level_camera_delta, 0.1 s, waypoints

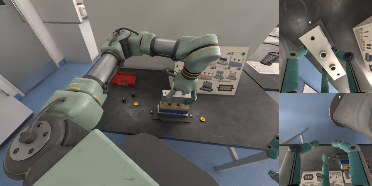R 343 300 37, 0 100 0, -80 0 60, 41, tips 0 -29 146, 24 14 146, -24 14 146. L 179 361 320, 2 99 15, 11 -16 98, 57, tips 0 26 153, 34 -23 147, -35 -23 147. Base. Head 37 46. Camera 1332, 0 72 69, 100 0 0

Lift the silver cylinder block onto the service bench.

R500500500500500500501t500500500i500500500m500500500 L500480500499500500485t500473490i496517497m506519496 B500500500 E495499
